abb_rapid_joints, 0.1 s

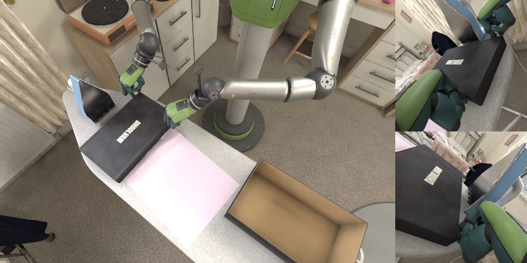R joints 41 53 -56 108 17 -70 70, 589 -291 904, 20 -5 -98, 94 -26 20, 0, tips 21 44 80, 17 48 125, 6 44 74, -10 40 66, -22 39 60. L joints 59 18 -72 83 46 -46 20, 613 -75 913, 14 -16 -98, -68 70 -21, 0, tips 21 -44 80, 18 -46 124, 6 -44 74, -10 -40 66, -22 -39 59. Camera 900 217 1588, -39 -25 -89, -51 86 -2
T_ROB_R: MoveAbsJ [41.0,52.5,-55.7,107.6,16.8,-69.8,69.7], vmax, fine, tool0;
T_ROB_R: g_MoveTo 0.0;
T_ROB_R: Set_thumb [20.7,43.8,80.3];
T_ROB_R: Set_index [17.1,48.5,124.8];
T_ROB_R: Set_middle [5.9,44.0,74.0];
T_ROB_R: Set_ring [-9.8,39.9,66.2];
T_ROB_R: Set_little [-21.9,38.6,59.8];
T_ROB_L: MoveAbsJ [59.5,18.1,-72.4,83.4,45.9,-45.6,19.7], vmax, fine, tool0;
T_ROB_L: g_MoveTo 0.0;
T_ROB_L: Set_thumb [21.1,-43.7,80.4];
T_ROB_L: Set_index [17.5,-45.7,123.8];
T_ROB_L: Set_middle [6.2,-43.8,74.5];
T_ROB_L: Set_ring [-10.1,-40.2,65.8];
T_ROB_L: Set_little [-22.2,-38.9,59.4];

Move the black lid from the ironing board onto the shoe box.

T_ROB_R: MoveAbsJ [41.0,52.4,-55.8,107.7,16.8,-69.8,69.6], vmax, fine, tool0;
T_ROB_R: Set_thumb [20.9,44.3,80.5];
T_ROB_R: Set_index [17.5,48.0,124.5];
T_ROB_R: Set_middle [5.9,44.0,73.8];
T_ROB_R: Set_ring [-9.8,39.9,66.1];
T_ROB_R: Set_little [-22.1,38.5,59.6];
T_ROB_L: MoveAbsJ [59.5,18.0,-72.4,83.4,45.9,-45.6,19.7], vmax, fine, tool0;
T_ROB_L: Set_thumb [21.5,-44.1,80.2];
T_ROB_L: Set_index [16.5,-48.5,124.9];
T_ROB_L: Set_middle [6.6,-43.2,74.7];
T_ROB_L: Set_ring [-10.2,-40.2,65.7];
T_ROB_L: Set_little [-22.1,-38.9,59.3];
